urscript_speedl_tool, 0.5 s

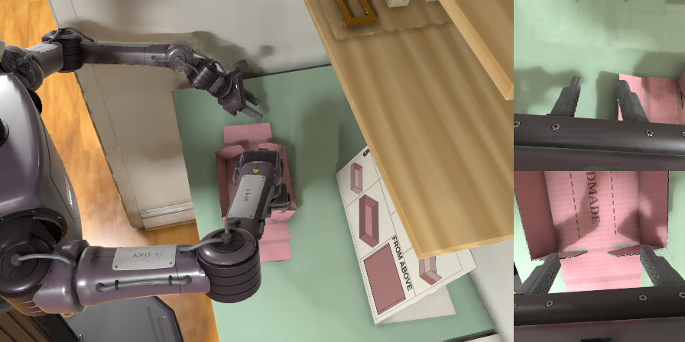R 16 1141 698, -3 97 26, 100 0 10, 100. L 6 1159 1043, 68 73 8, 11 0 -99, 46. Base. Camera 1215, 0 81 58, 100 -1 0

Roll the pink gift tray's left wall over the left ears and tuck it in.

speedl(in_tool([0.000, 0.000, 0.000, 0.00, 0.00, 0.00]), a=5) # right
rq_move(19) # right
speedl(in_tool([-0.048, -0.016, 0.051, 0.00, 0.00, 0.00]), a=5) # left
rq_move(149) # left
set_base([0.000, 0.000, 0.000])
